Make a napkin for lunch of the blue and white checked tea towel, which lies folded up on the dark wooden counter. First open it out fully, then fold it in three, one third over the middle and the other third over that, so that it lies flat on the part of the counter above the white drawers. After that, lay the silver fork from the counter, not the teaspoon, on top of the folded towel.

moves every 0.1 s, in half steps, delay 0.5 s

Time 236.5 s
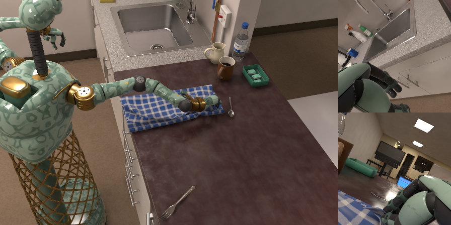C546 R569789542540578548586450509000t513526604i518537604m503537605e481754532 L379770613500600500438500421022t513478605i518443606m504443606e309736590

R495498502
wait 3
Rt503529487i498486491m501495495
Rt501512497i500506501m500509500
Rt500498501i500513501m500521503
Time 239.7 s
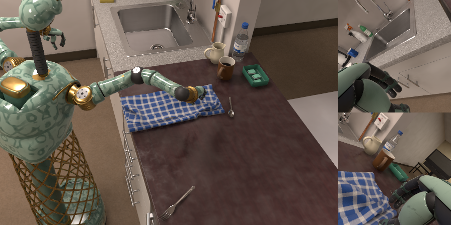C546 R541767524507597524567478571030t513518604i518561605m504560605e481737525 L379770613500600500438500421022t513478605i518443606m504443606e309736590

hold
R489504503498490499500e497494501
R480508507497480498500e498490499
R476512510495472497500e496490500
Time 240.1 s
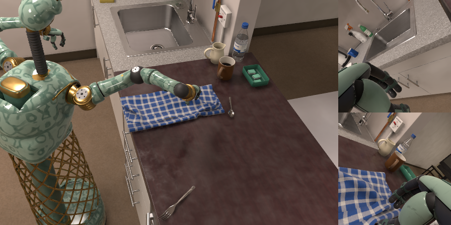C546 R537765522503598519562483576030t513518604i518561605m504560605e481736524 L379770613500600500438500421022t513478605i518443606m504443606e309736590

R473514512495468497500e497492501
R470516513494466499500e497494501
R470516513494466499500e497494501
R472516514494466499500e496496503
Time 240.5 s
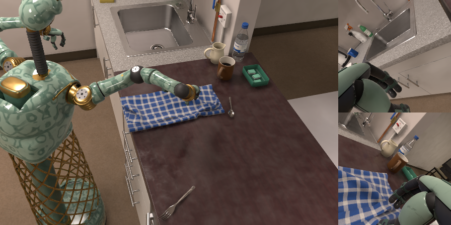C546 R536766523502598518556484581030t513518604i518561605m504560605e480735524 L379770613500600500438500421022t513478605i518443606m504443606e309736590

R470516513494466499500e498496503
R471516511495466497500e497496505
R471516511495466497500e497496505
R470516513494466499500e494496506
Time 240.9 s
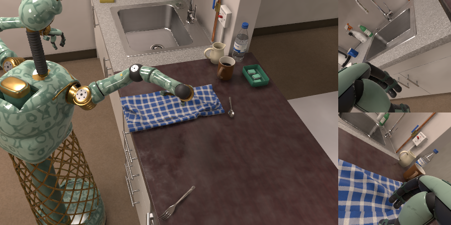C546 R530770526500599514533487593030t513518604i518561605m504560605e479733525 L379770613500600500438500421022t513478605i518443606m504443606e309736590

R470516513494466499500e493496508
R470516513494466499500e495496509
R471518511494468499500e494496510
R474526510494472499500e493498512
